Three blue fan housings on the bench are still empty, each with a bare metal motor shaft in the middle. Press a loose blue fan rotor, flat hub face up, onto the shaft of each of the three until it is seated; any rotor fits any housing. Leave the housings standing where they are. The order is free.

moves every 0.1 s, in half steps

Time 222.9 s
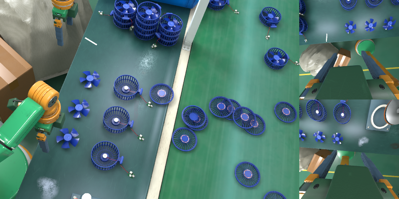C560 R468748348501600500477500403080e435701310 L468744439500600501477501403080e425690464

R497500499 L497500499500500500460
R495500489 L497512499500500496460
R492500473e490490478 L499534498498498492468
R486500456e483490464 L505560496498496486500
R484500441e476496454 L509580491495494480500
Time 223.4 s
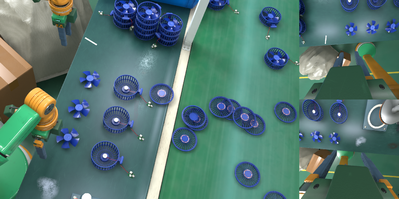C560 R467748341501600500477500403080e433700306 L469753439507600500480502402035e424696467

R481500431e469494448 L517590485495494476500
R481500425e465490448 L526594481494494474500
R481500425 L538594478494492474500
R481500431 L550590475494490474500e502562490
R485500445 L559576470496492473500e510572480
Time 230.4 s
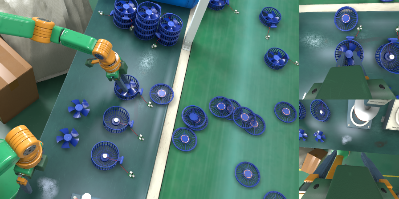C560 R461748319501600500477500403080e421699289 L523793421539592502492506401025e450737433

L496502500
L496500500
hold
hold
L496500500501500502514
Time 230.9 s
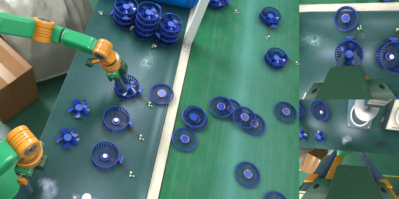C560 R461748319500600500477500403080e421699289 L523793421539592502492506401025e450737434

L496500500501500502510
hold
hold
L496488500
L493470499
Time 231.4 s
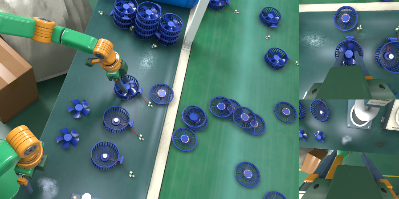C560 R461748319500600500477500403080e421699289 L522791421538593502492506401035e450737434

L482454491499500498500
L464444479
L444448469497500499500
L426464459496502500500
L416484453496502500500
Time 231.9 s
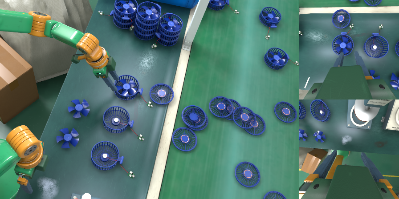C560 R461748319500600500477500403080e421699289 L511779415541591501492505400035e446738440

L413500450494502501500
L413512450
L414524452495502503500
L419530454495502503500e473524504
L428534459494502501500e474522501
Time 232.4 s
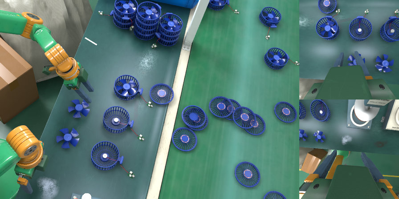C560 R461748319500600500477500403080e421699289 L490784403542590498491502400035e438745444

L443534467
L458530476
L473520484
L485512492
hold
